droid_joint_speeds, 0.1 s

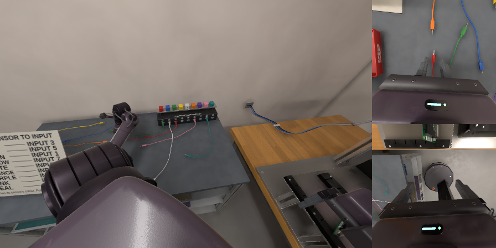R joints 147 46 -116 136 -74 39 -149, 325 -157 1118, 0 0 -100, -56 -83 0, 110. L joints -15 36 37 85 60 -108 41, 207 690 870, -28 26 -93, 69 73 0, 30. Torso joints 750. Base. Head 42 45. Camera 113 56 1464, 52 47 -71, 67 -74 0

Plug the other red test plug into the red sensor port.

[0.00, 0.00, 0.00, 0.00, 0.00, 0.00, 0.00, 0.00, 0.11, -0.13, -0.08, -0.18, 0.01, 0.32, 0.00, 0.73, 0.000, 0.000, 0.000, 0.00, 0.00, 0.00]
